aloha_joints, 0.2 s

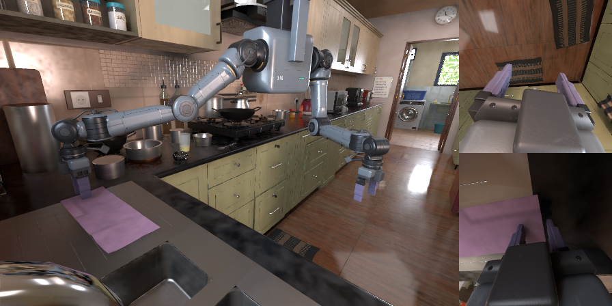R joints 2 48 90 39 9 -88 -28, 42 -873 913, 3 1 -100, -95 -32 -4, 46. L joints 7 -3 -18 86 -3 -94 21, 454 102 828, 0 0 -100, 0 -100 0, 94. Torso joints 533. Base. Camera 846 -799 1260, -81 50 -30, 52 85 1
[0.124, -0.045, -0.322, 1.505, -0.048, -1.637, 0.373, 1.00, 0.034, 0.833, 1.577, 0.688, 0.155, -1.535, -0.489, 0.48, 0.533, 0.000, 0.000, 0.000]

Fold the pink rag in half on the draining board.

[0.124, -0.045, -0.322, 1.505, -0.048, -1.637, 0.373, 1.00, 0.035, 0.834, 1.584, 0.682, 0.151, -1.529, -0.493, 0.49, 0.533, 0.000, 0.000, 0.000]
